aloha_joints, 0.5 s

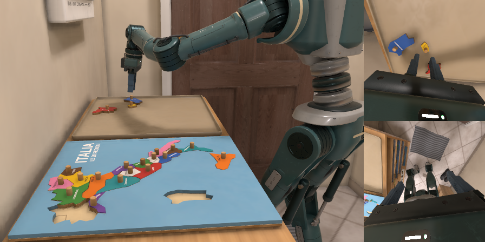R joints 96 34 -61 118 -69 115 -90, 332 -120 331, 0 0 -100, 0 -100 0, 110. L joints 52 49 -41 74 -125 96 62, 538 430 83, 8 10 -99, -78 63 0, 27. Torso joints 442. Base. Camera -607 1014 375, 77 -55 -32, -59 -81 0
[0.910, 0.858, -0.720, 1.296, -2.175, 1.682, 1.085, 0.24, 1.674, 0.594, -1.065, 2.064, -1.201, 2.014, -1.565, 1.00, 0.442, 0.000, 0.000, 0.000]

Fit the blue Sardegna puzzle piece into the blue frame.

[1.100, 0.575, -0.814, 0.893, -2.307, 1.603, 1.083, 0.24, 1.674, 0.594, -1.065, 2.064, -1.200, 2.013, -1.565, 1.00, 0.442, 0.000, 0.000, 0.000]
